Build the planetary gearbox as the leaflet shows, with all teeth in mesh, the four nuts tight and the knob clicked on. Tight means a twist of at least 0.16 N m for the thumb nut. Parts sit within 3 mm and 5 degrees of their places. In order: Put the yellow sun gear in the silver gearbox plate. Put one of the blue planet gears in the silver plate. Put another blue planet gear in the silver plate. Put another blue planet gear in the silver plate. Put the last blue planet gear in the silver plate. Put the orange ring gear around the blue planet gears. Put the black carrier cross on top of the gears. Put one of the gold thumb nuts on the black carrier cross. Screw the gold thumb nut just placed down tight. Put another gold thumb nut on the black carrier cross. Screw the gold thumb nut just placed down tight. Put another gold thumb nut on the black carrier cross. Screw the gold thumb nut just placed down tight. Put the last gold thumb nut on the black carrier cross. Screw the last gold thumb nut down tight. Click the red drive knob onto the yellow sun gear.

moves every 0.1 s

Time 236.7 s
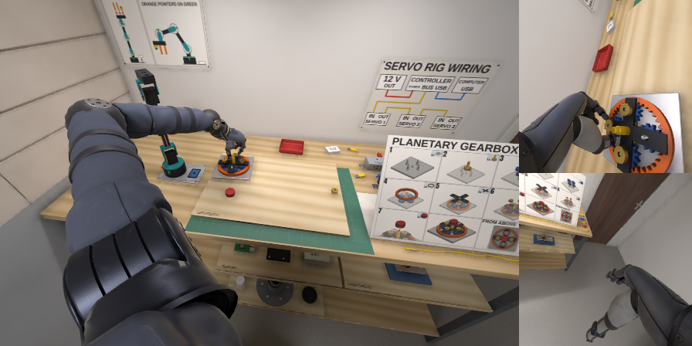C540 R632571194500600500579500562096t515488623i521606624m504606625r487607622l472604602e562521117 L473624427483596522420500440016t515475624i515431626m507456574r490459566l479461560e420549342 E552540

L500500500
Lt500499500i500502500
Lt500496500i500506500
L501500499
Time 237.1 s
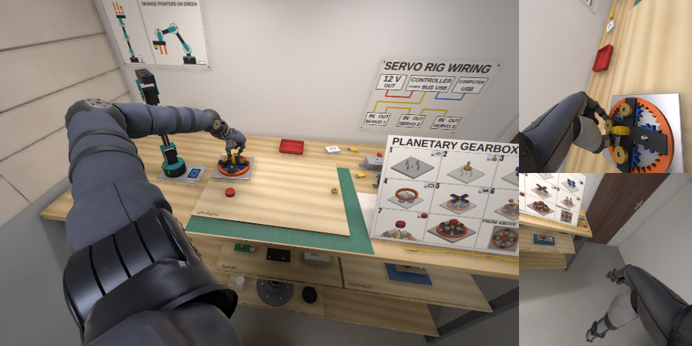C540 R632571194500600500579500562096t515488623i521606624m504606625r487607622l472604602e563521117 L473624426483596521420500440012t515473624i515435626m507456574r490459566l479461560e420549342 E552540

Lt500495500i500506500
Lt500496500i501506500
Lt499500500i500503499
Lt500492498i501510497m500500499r500500499l500500499
Lt501484495i502517494m500500497r500500497l501500497
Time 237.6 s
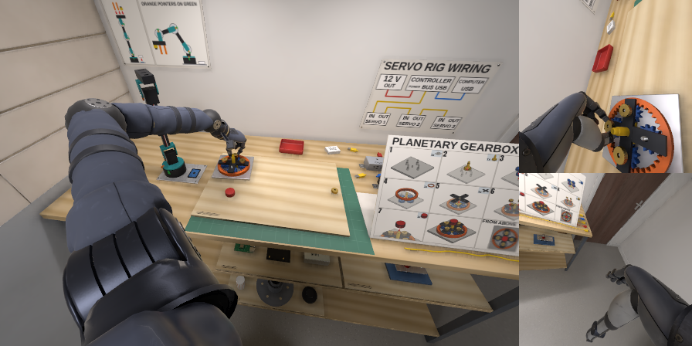C540 R632571194500600500579500562096t515488623i521606624m504606625r487607622l472604602e562521117 L474624426483596521420500440008t515470624i515438626m507456573r490459565l479461559e420549342 E552540

Lt503479493i504522492
L499500499500507500500m500500497r500500497
L498500499500518500500t502479493i504522492m500500497r500500497l501500497
L498500499500525500500i503523491m500500497
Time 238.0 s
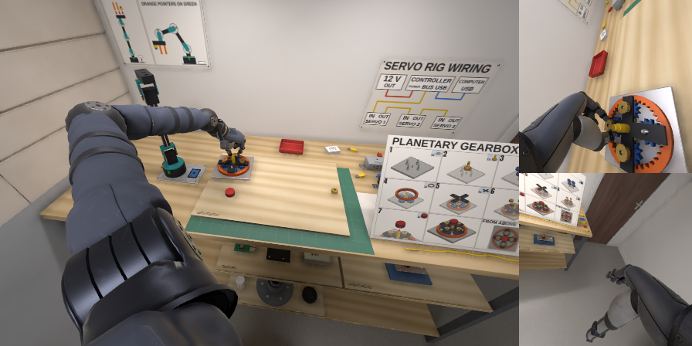C540 R632571194500600500579500562096t515488623i521606624m504606625r487607622l472604602e562521117 L473624426487596524411500453006t517468624i516438626m507456569r490459561l479461556e419550342 E552540

L498500499500530500500m500500497r500500497
L499500499500529499500t499481494m500500497r500499497l500500498
L500500499500518499500
Lt496482494m500500497r500499497l500500498
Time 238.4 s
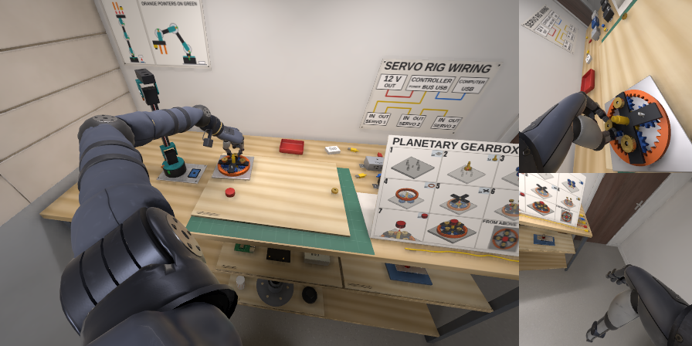C540 R632571194500600500579500562096t515488623i521606624m504606625r487607622l472604602e563521116 L473624426496596527401501483006t520468624i515438626m507456566r490459558l479461553e420557342 E552540

hold
hold
L499500501500514501500t495481493m500499498r499499499l500499499
L499500501500525501500
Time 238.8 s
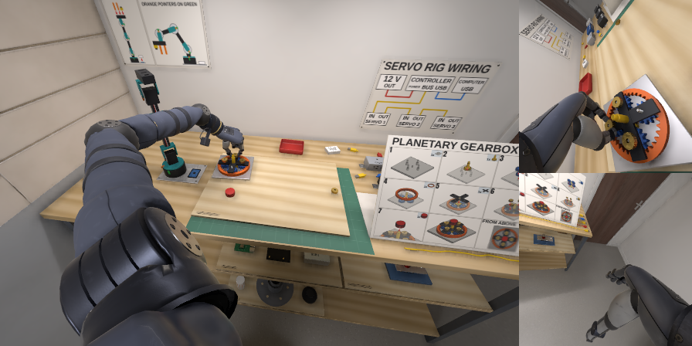C540 R632571194500600500579500562096t515488623i521606624m504606625r487607622l472604602e563521117 L473624427499596527400500496006t520468624i515438626m507455563r490458556l479460552e421560344 E552540

L499500500500520500500
Lt492482493r500499499l500499499
L500500500
hold
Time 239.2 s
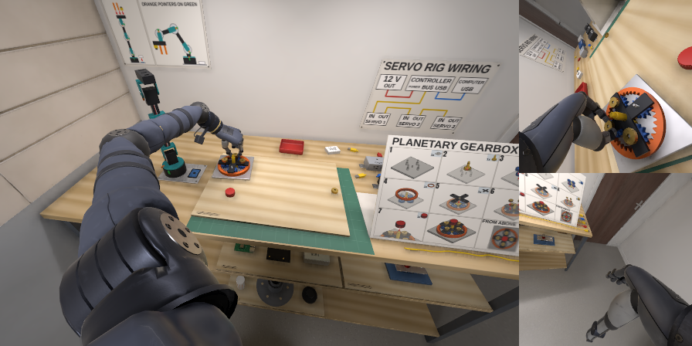C540 R632571194500600500579500562096t515488623i521606624m504606625r487607622l472604602e563521117 L474624426502596527400500508007t519468624i515439626m507455563r490457556l478459551e424566345 E552540

L499500502500502500500
L498500504501513500500
L498499505501523500500
L499499504501518500500
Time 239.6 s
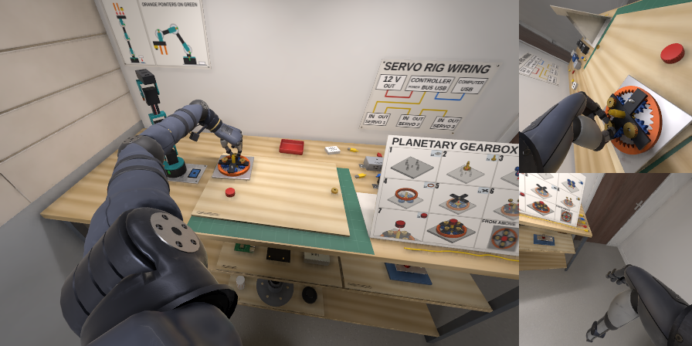C540 R632571194500600500579500562096t515488623i521606624m504606625r487607622l472604602e563521117 L474623427509596526404501529000t516463622i516444624m507455562r490457555l478459551e430572348 E552540

L500501503500508500500t499483494l500499500
hold
hold
L499504501t503485494i503515493
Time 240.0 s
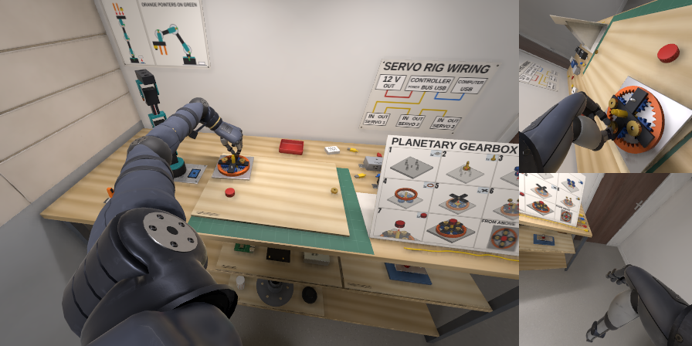C540 R632572194500600500579500562096t515488623i521606624m504606625r487607622l472604602e562521117 L474623427510596526405501532000t514464623i516445624m507455562r490457555l478458551e434573350 E552540

R500499502 L498503501t502491497i501509496m500500502r500501502l500501501
Lt502502500i500496500m499502506r500501504l501502505
L498503501499497501500t501510501i499488501m499503508r500502508l500501506
L499505501493484502500t501512502i499486502m499501508r500501505l501502507
